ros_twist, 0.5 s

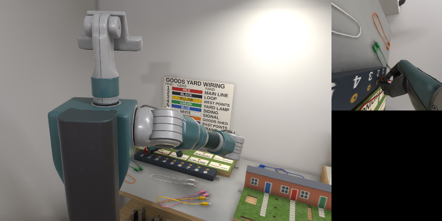R 609 -74 63, 67 26 -69, -36 93 0, 2, tips 15 34 125, 16 56 126, 7 45 63, -10 43 56, -22 41 51. Camera -616 -199 675, 95 4 -30, 5 -100 2

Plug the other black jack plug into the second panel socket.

twist: {linear: {x: 0.001, y: -0.009, z: -0.034}, angular: {x: 0.00, y: 0.00, z: 0.00}}
gripper: {position: 0.000}
thumb: {thumb_x: 0.000, thumb_y: 0.014, thumb_z: -0.006}
index: {index_x: 0.002, index_y: -0.014, index_z: -0.006}
middle: {middle_x: 0.000, middle_y: 0.000, middle_z: 0.000}
ring: {ring_x: 0.000, ring_y: 0.000, ring_z: 0.000}
little: {little_x: 0.000, little_y: 0.000, little_z: 0.000}
